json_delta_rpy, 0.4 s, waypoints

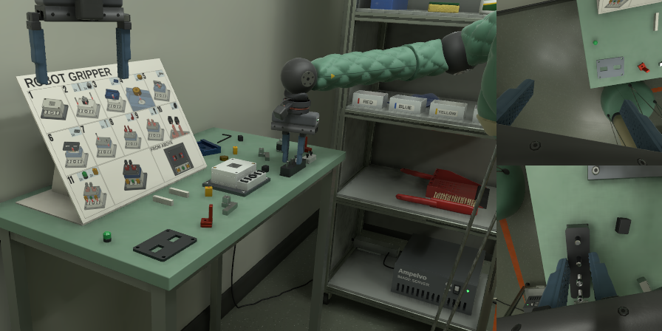R 655 52 838, 0 0 -100, 83 56 0, 25. L 494 636 1108, 0 0 -100, 0 -100 0, 110. Base. Camera -243 906 1224, 74 -59 -32, -61 -79 4

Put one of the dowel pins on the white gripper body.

{"right": {"position": {"x": 0.1, "y": 0.0, "z": 0.1}, "rotation": {"roll": -0.4, "pitch": -0.1, "yaw": 0.0}, "grip": 0.00}, "left": {"position": {"x": 0.7, "y": -0.1, "z": -1.0}, "rotation": {"roll": 0.1, "pitch": -0.1, "yaw": 0.0}}, "base": {"forward": -0.4, "left": 0.2, "turn_left": 0.0}}
